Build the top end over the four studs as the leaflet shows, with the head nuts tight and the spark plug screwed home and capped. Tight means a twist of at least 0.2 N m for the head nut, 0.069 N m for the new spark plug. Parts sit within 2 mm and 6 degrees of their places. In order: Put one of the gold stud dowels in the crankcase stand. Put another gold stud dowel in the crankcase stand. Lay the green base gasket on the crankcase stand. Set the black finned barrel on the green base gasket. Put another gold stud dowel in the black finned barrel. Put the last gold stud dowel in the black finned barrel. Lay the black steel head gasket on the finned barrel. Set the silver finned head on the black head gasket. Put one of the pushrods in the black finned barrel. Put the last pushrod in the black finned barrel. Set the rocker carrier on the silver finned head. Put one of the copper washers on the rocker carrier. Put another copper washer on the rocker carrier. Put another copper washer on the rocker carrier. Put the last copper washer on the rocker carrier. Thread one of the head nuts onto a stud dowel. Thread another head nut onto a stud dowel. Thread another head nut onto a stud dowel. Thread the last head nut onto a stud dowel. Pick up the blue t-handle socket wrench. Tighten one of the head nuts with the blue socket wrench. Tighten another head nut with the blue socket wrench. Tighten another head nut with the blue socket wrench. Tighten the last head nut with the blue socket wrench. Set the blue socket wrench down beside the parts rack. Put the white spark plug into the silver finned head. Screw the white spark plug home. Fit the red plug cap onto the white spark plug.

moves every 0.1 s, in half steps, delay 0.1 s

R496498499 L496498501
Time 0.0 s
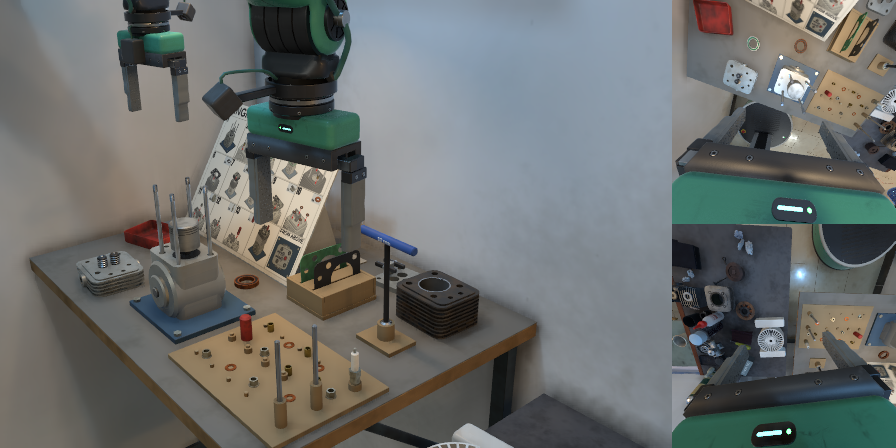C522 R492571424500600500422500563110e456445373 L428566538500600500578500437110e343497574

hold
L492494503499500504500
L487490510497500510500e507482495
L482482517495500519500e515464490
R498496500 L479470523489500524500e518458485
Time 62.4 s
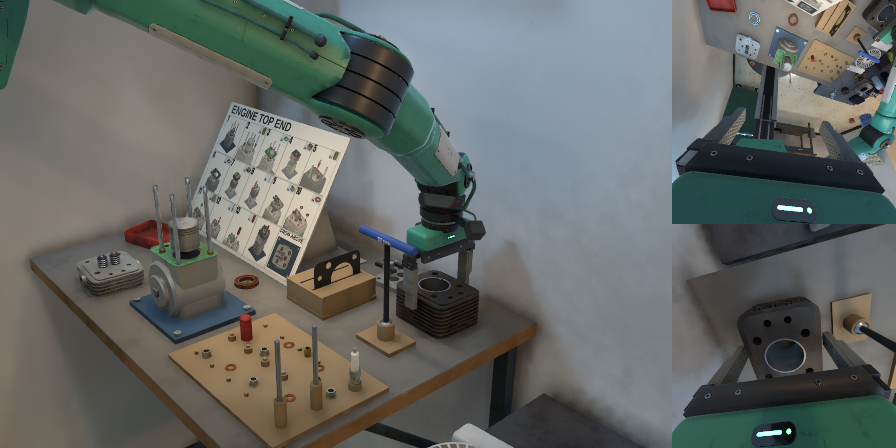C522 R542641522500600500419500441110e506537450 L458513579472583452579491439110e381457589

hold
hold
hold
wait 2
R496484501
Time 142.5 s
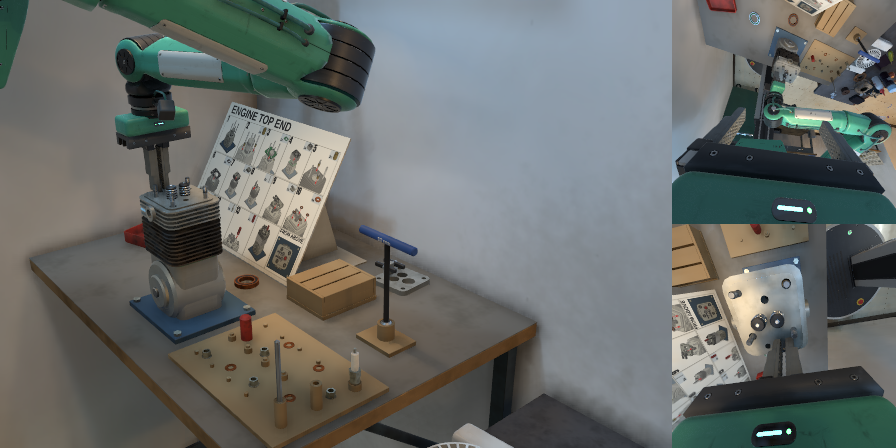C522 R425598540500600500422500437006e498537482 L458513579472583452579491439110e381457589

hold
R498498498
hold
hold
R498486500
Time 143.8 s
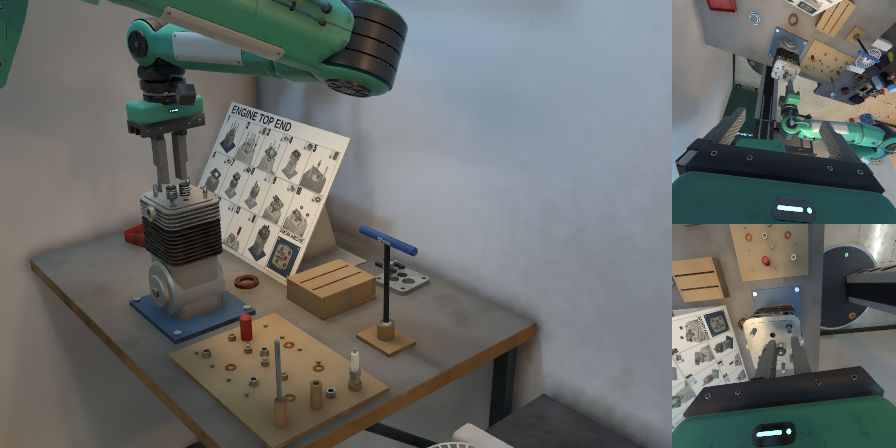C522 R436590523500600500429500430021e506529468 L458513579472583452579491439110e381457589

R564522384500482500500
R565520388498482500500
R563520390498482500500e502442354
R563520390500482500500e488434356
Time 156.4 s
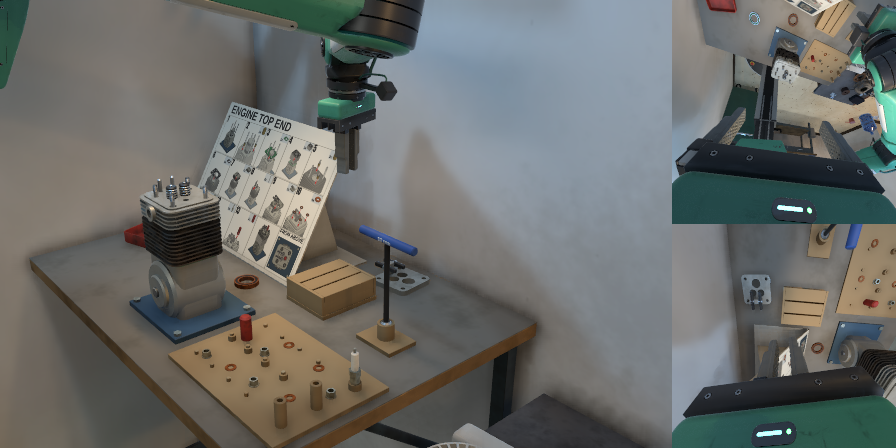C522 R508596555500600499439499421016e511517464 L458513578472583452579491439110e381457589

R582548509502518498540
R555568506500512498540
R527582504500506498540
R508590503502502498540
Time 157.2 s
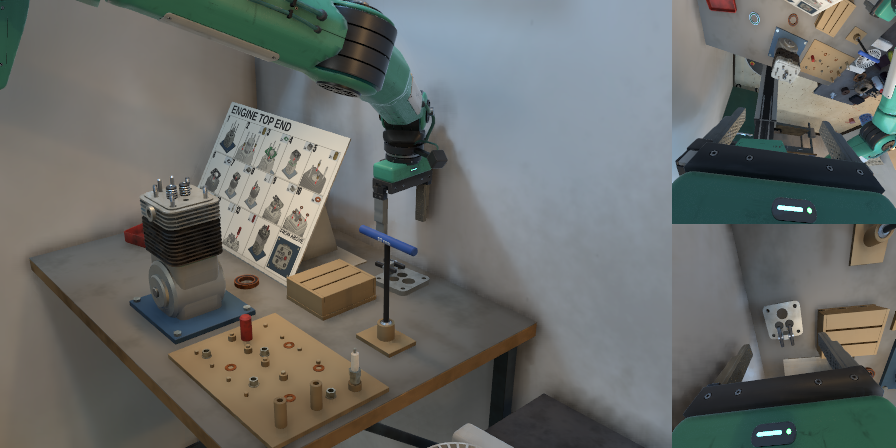C522 R530629557500600500428500431098e500535478 L458513579472583452579491439110e381457589

R496558501
R496532501
R496514499
hold
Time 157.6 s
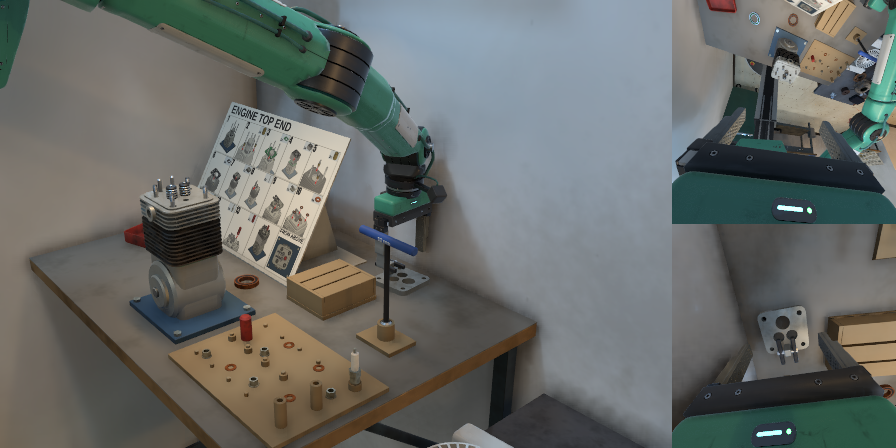C522 R530641557499600500428499431098e496539483 L458513579472583452579491439110e381457589

hold
hold
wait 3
R496494499
hold
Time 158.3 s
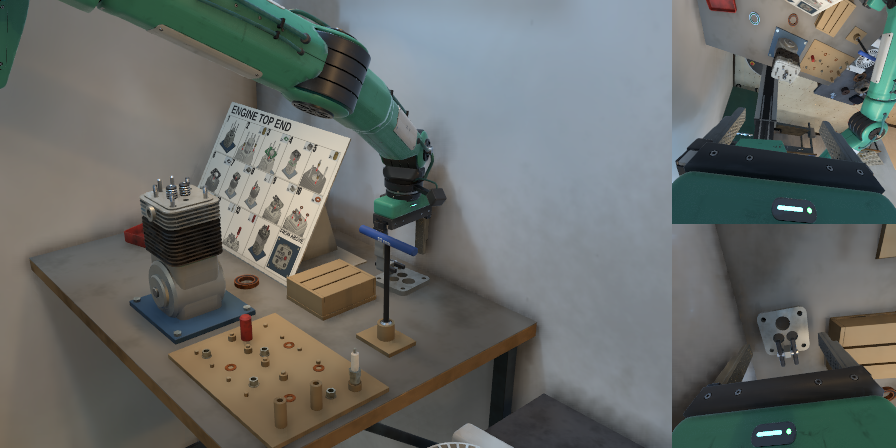C522 R530641557500600500428500431098e496539483 L458513579472583452579491439110e381457589

hold
hold
R494506501
R490518499
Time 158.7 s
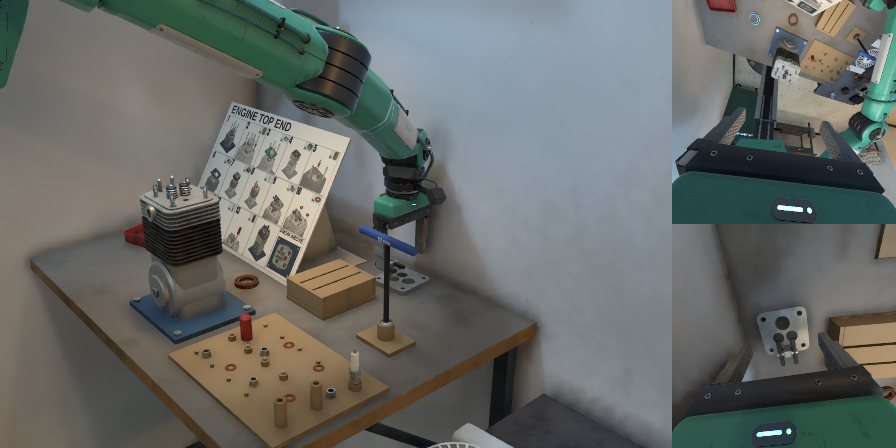C522 R530641557500600500428500431098e496539483 L458513579472583452579491439110e381457589

R490532499
R496538499
R496536499
R496526499
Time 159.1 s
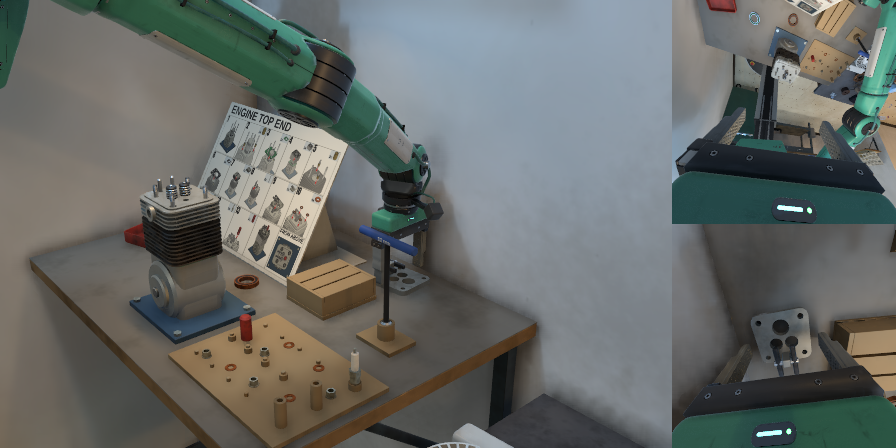C522 R529650558499600500428499431098e489544489 L458513579472583452579491439110e381457589

R496514499
hold
hold
R497494496500500498480
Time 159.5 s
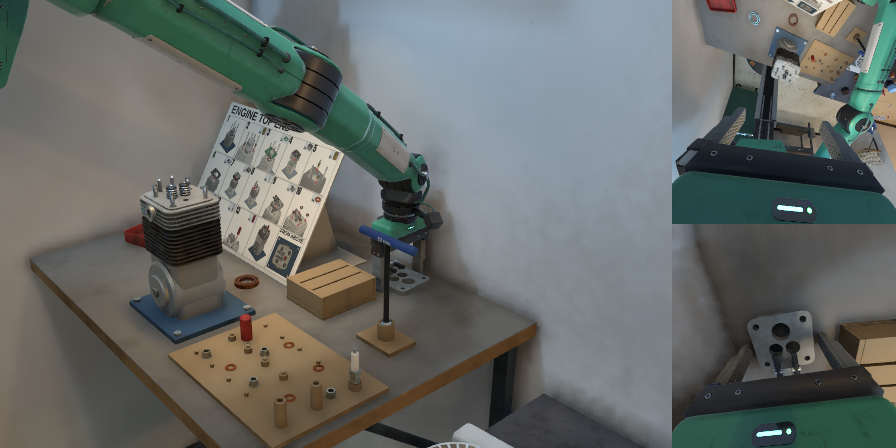C522 R529652558500600500428500431098e487546492 L458513579472583452579491439110e381457589

hold
R495494497
hold
hold
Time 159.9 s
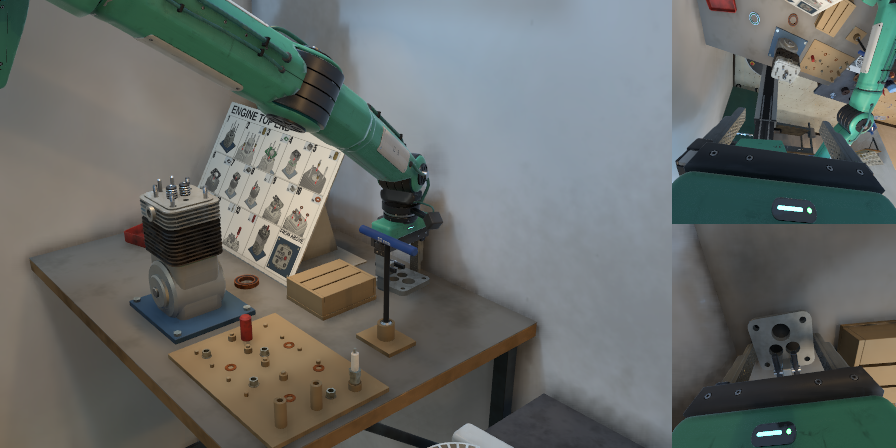C522 R529652558500600500428500431082e487546491 L458513579472583452579491439110e381457589

R496494499500500500495
hold
hold
hold
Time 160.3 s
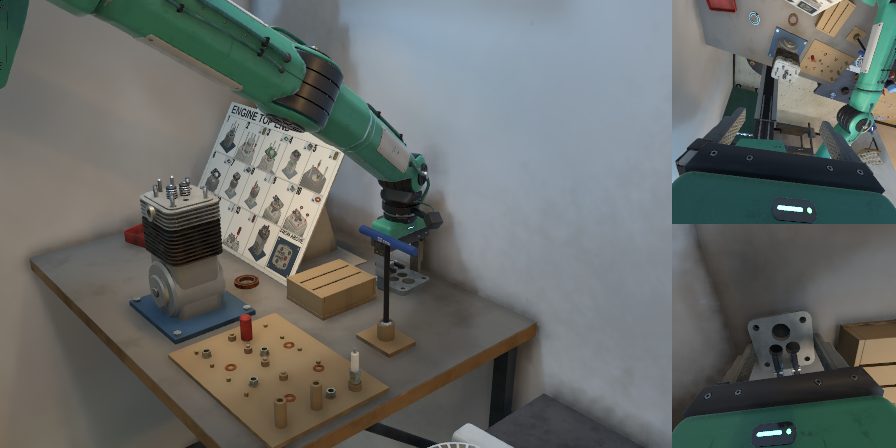C522 R529652558500600500428500431082e487546491 L458513579472583452579491439110e381457589

hold
hold
R495492497
hold
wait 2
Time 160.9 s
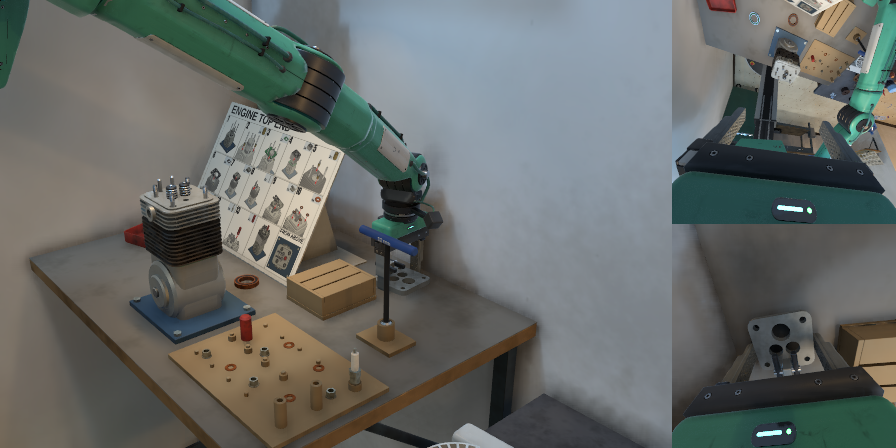C522 R529652558500600500428500431082e487545491 L458513579472583452579491439110e381457589

R494484499
R493470497
R493450495
R488432490
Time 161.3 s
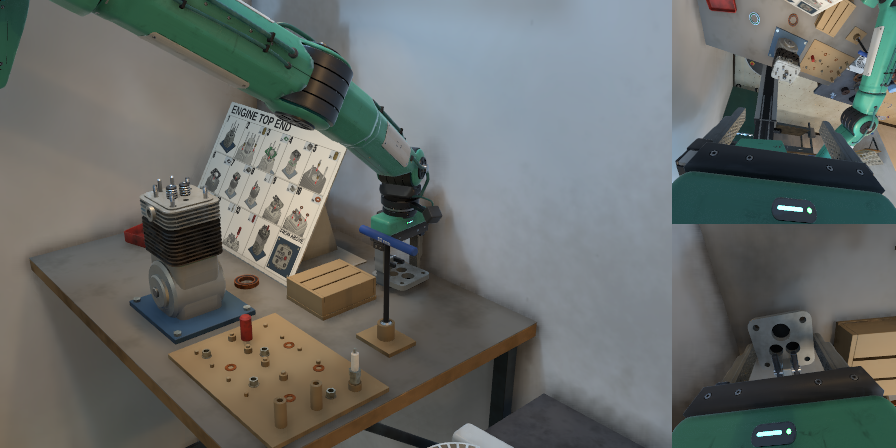C522 R529648558500600500428500431082e490544488 L458513579472583452579491439110e381457589

R471422478e556454440
R451422465
R431424453
R420426447
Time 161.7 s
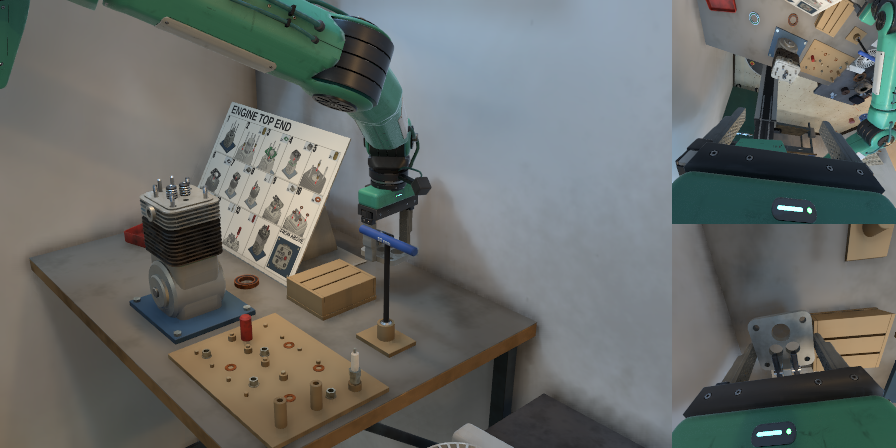C522 R520631551501600500428501431082e505532468 L458513579472583452579491439110e381457589

R415426443
R419430443e524466438
R430440449e518468453
R444452459
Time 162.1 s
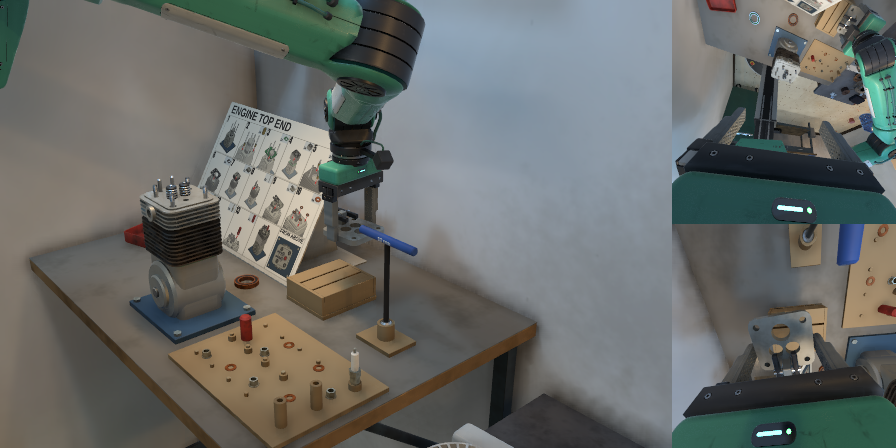C522 R505618540501600500428501431082e510526456 L458513578472583452579491439110e381457589

R460468473
R475480483
R487490492
hold
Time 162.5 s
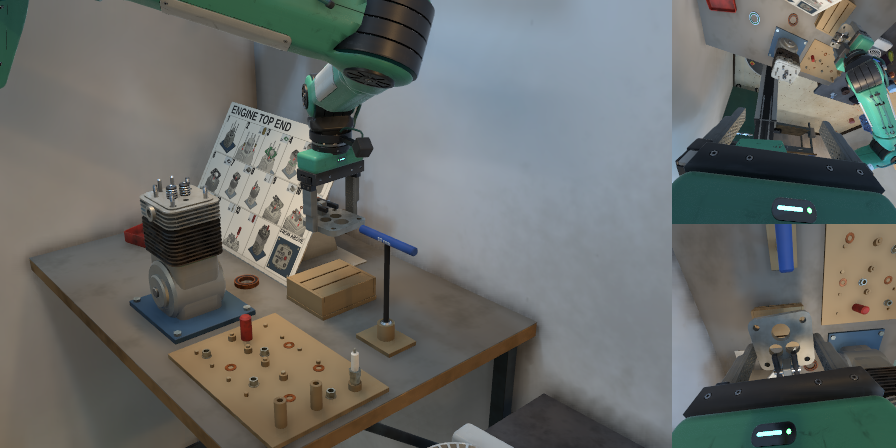C522 R498612535500600500428500431082e511523450 L458513579472583452579491439110e381457589

hold
R498496498
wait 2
R498498500
R498500502
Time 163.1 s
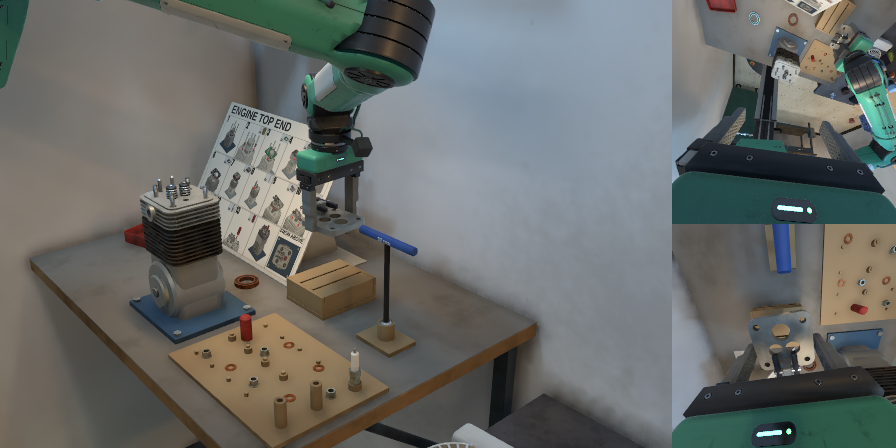C522 R498612535500600500428500431082e511522449 L458513579472583452579491439110e381457589

hold
hold
hold
R494494499
R480486499
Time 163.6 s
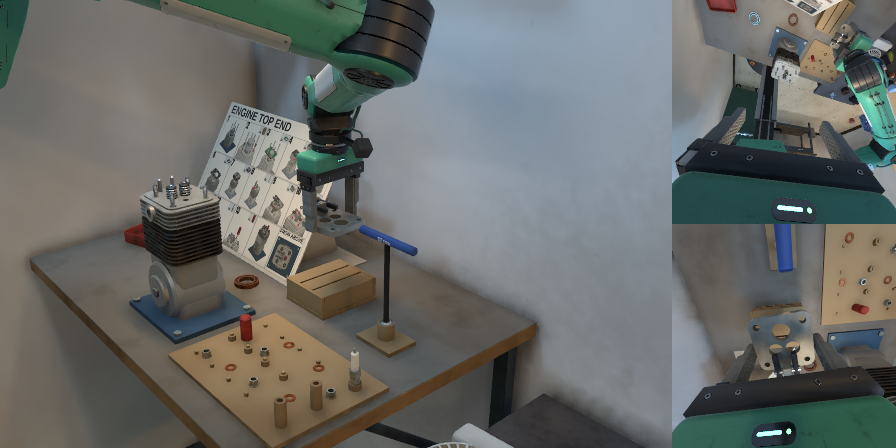C522 R498613535500600500428500431082e511523449 L458513579472583452579491439110e381457589

R455472498e498506500
R427456496500502500500e496514499
R404438491500504500500e493520497
R395422485500506500500e493520497
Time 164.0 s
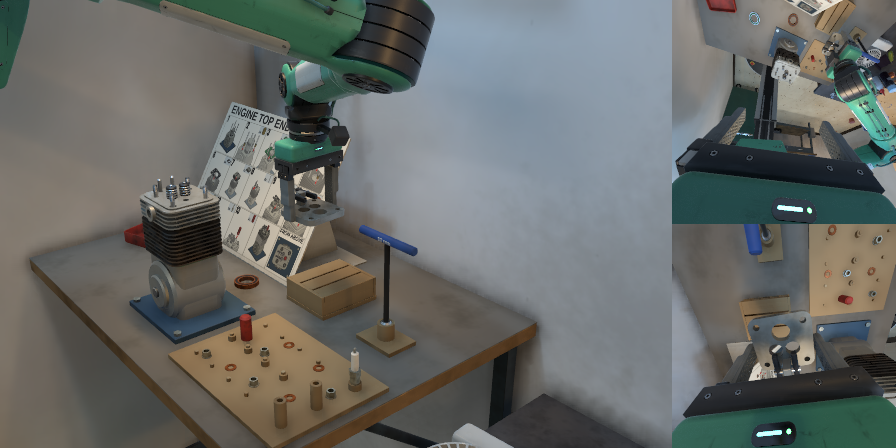C522 R487606534500600500427500432082e511524449 L458513579472583452579491439110e381457589

R393412475500506500500e492522497
R400408466500506500500e491522495
R415410459498506502500e492520497
R436424461498504502500e493518497
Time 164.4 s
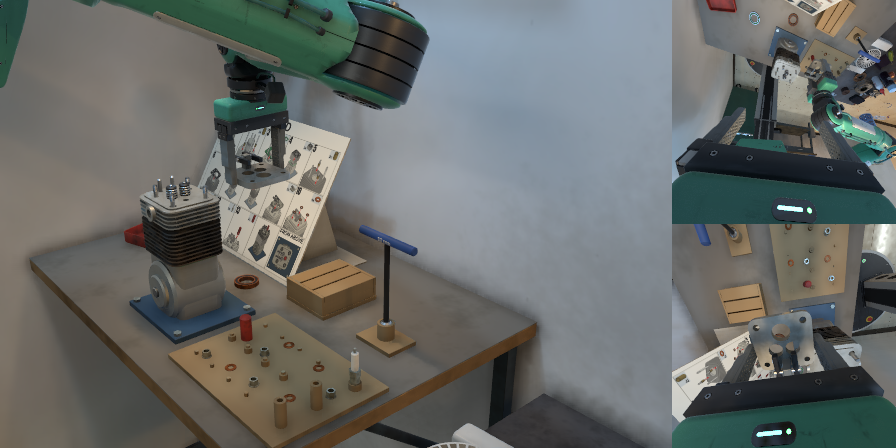C522 R465587528501600501424501435082e509528447 L458513579472583452579491439110e381457589

R457446468498504500500e495514497
R475468481e498510498
Re500502502
R496496499500500500500
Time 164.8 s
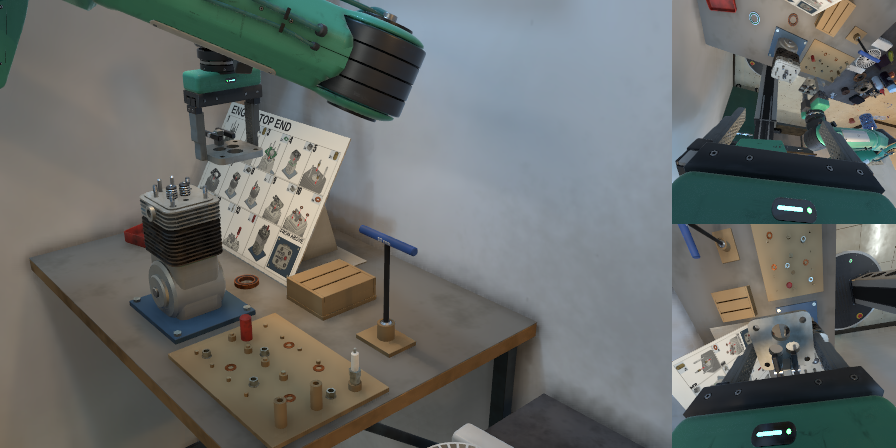C522 R457577523500600500422500437082e508531446 L458513578472583452579491439110e381457589

hold
hold
R488502502
R477506507
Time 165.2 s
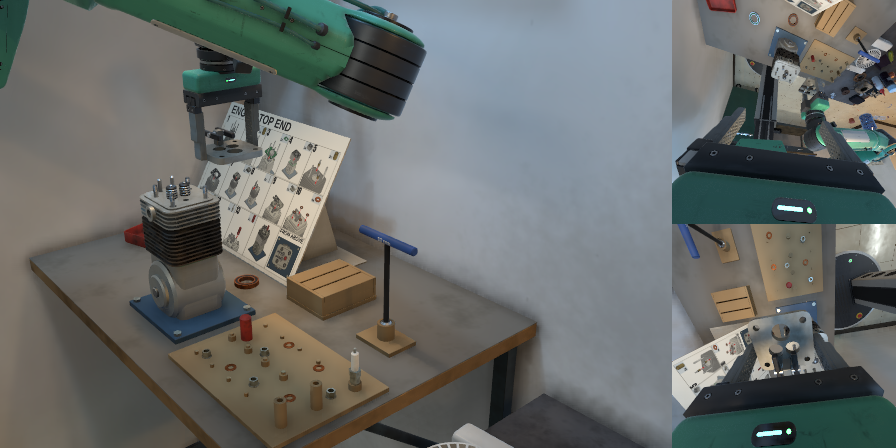C522 R457578523500600500422500437082e508531446 L458513579472583452579491439110e381457589

R458512516
R439518525
R424524533
R418526538
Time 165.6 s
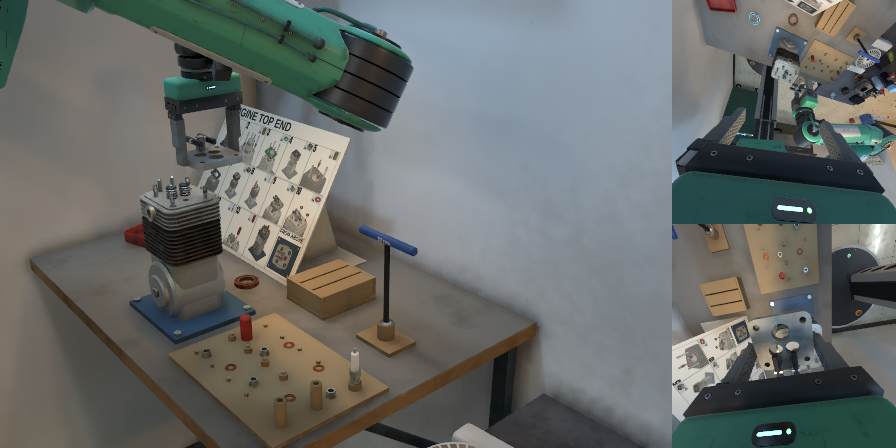C522 R448581527500600500422500437082e506536453 L458513579472583452579491439110e381457589

R432528530
R452530519
R475528508
R490522501
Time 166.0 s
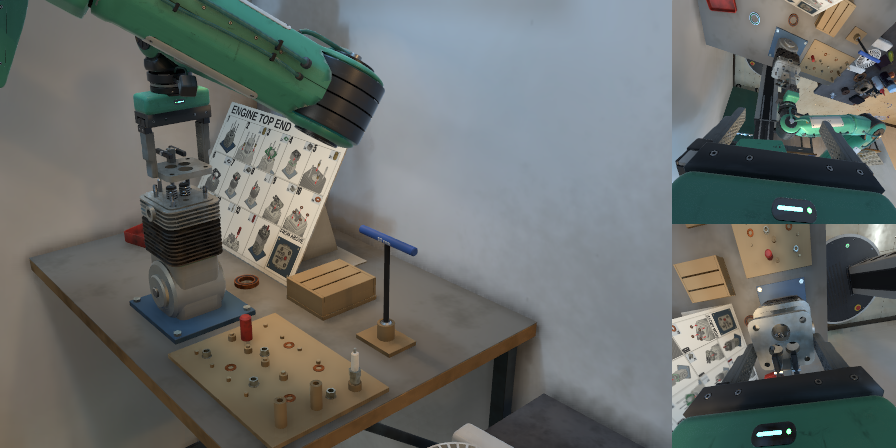C522 R435588533500600500422500437082e499544466 L458513579472583452579491439110e381457589

R498512498
hold
hold
R496496501
hold
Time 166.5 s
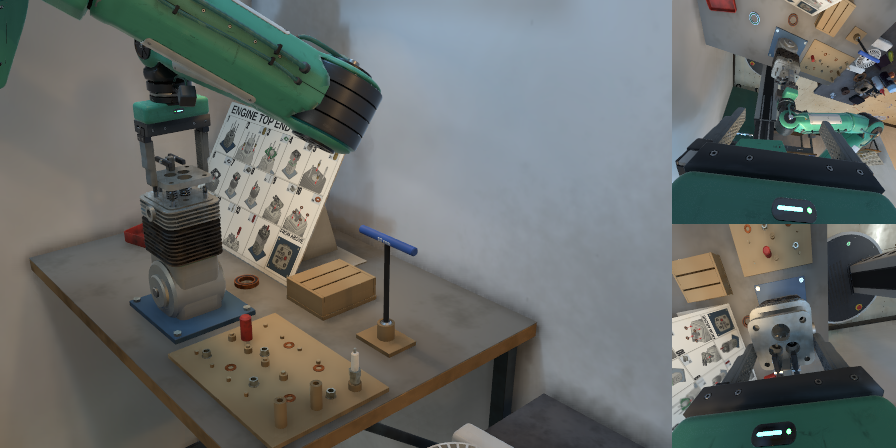C522 R435591533500600500422500437082e498546466 L458513579472583452579491439110e381457589

hold
hold
R498498500
R496502501
R496504501
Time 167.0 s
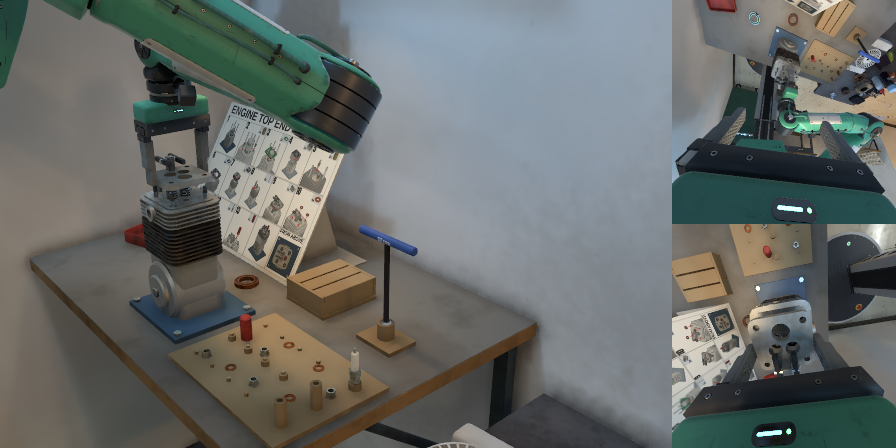C522 R435591533500600500422500437082e498546466 L458513579472583452579491439110e381457589

R496504501
R496504501
R496504501
R498506500500502500500
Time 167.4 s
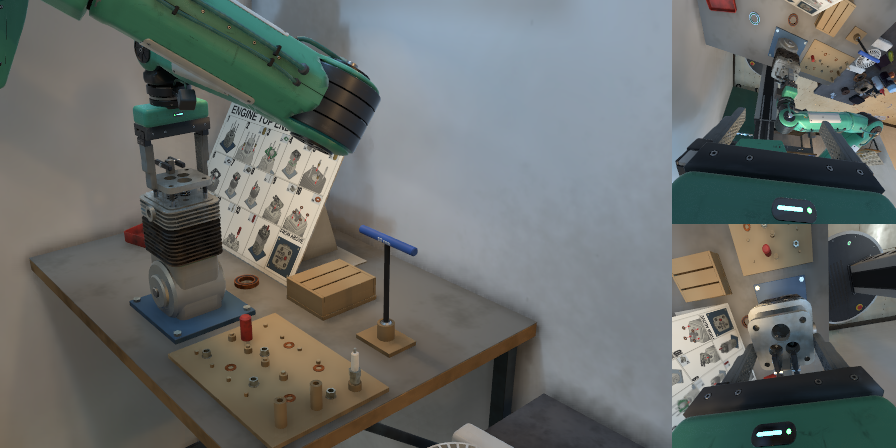C522 R435593533500600500422500437082e498546466 L458513579472583452579491439110e381457589

R498506500
R498506498
R496504499
R496502501
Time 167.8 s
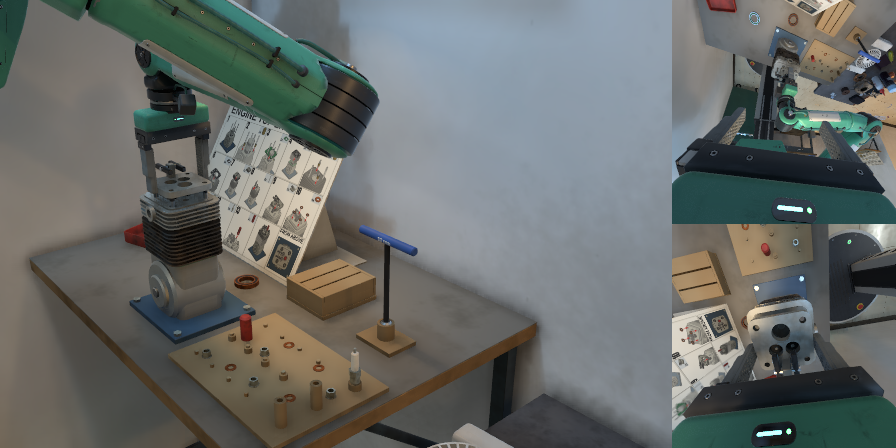C522 R435595533500600500422500438082e497547466 L458513579472583452579491439110e381457589

hold
hold
hold
R498504498
R497510496
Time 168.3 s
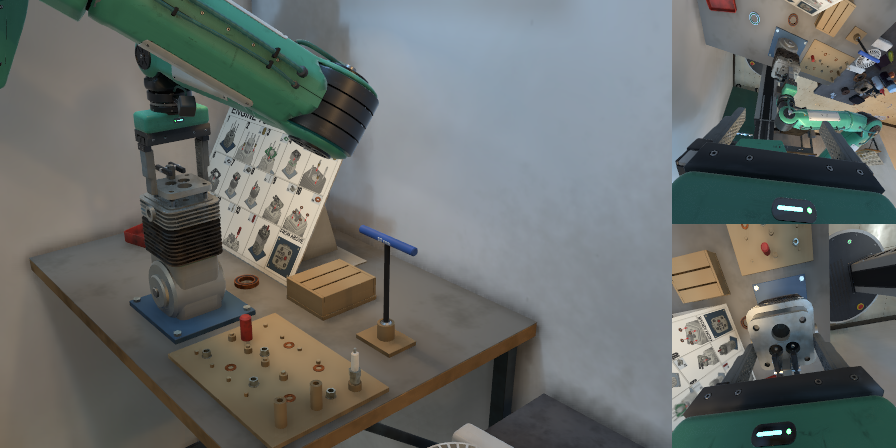C522 R435595534500600500422500438082e497547466 L458513579472583452579491439110e381457589

R497512496
R498510498
R498508498
R498506498
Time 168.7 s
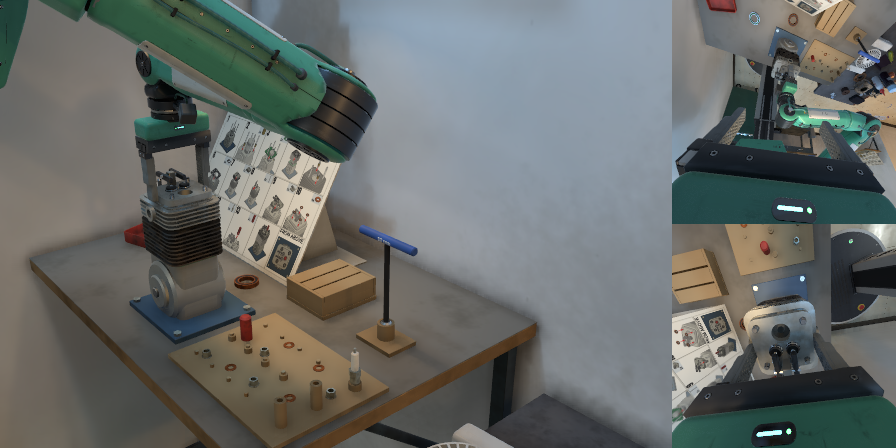C522 R435598533500600500422500437082e497548465 L458513579472583452579491439110e381457589

hold
hold
R498500498500500500516
hold
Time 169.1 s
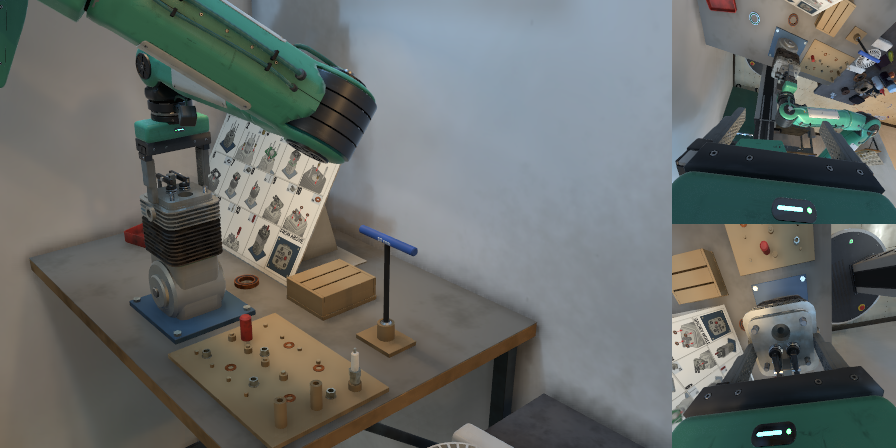C522 R435599533500600500422500437098e496548465 L458513579472583452579491439110e381457589

hold
hold
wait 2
R498486500
R498468500
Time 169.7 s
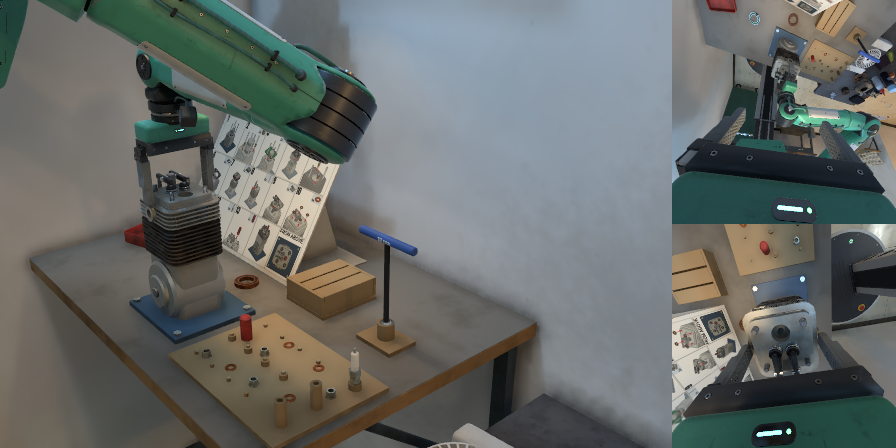C522 R435599533500600500422500437098e497548465 L458513579472583452579491439110e381457589

R502448498
R509440491
R525462478
R542494466
